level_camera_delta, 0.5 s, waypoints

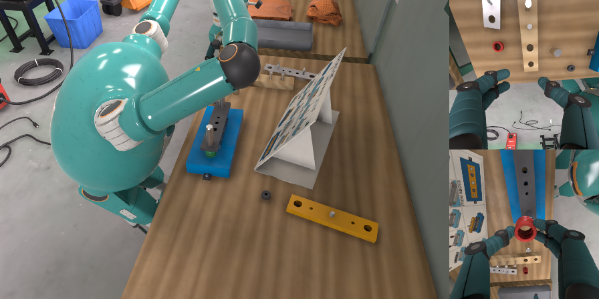R -6 531 883, 0 100 -1, -97 0 25, 27, tips 0 -22 145, 12 22 146, -12 22 147. L 53 571 1221, 0 100 0, -33 0 -95, 45, tips 0 31 145, 12 -30 146, -12 -31 146. Base. Camera 784, -1 71 70, 100 1 0

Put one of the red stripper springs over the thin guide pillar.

R492518519501500500485t500513495i500490497m500489497 L500500500500500500499t500500500i500500500 B500500500
